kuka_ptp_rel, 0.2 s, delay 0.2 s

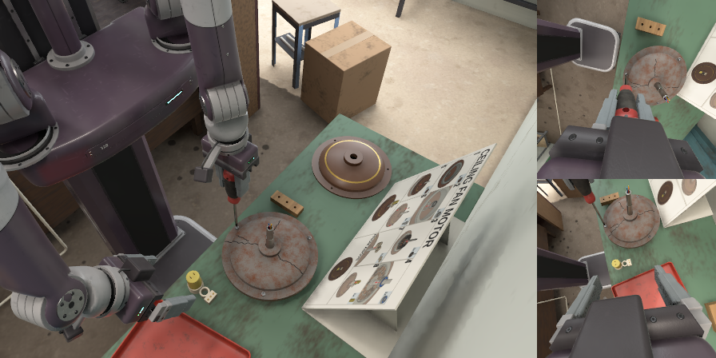R joints 22 14 59 88 51 45 -154, 369 -183 206, 4 58 -82, 100 -7 0, 94. L joints -29 17 37 112 0 15 122, 320 43 208, 0 0 -100, 100 6 0, 33. Torso joints 864. Base. Camera 676 -288 865, -38 47 -80, 78 63 0

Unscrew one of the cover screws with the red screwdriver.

L: PTP_REL {A1 -0.16, A2 0.16, A3 -0.05, A4 -0.34, A5 -0.14, A6 0.23, A7 -16.21}
L: GRIP(23.4)
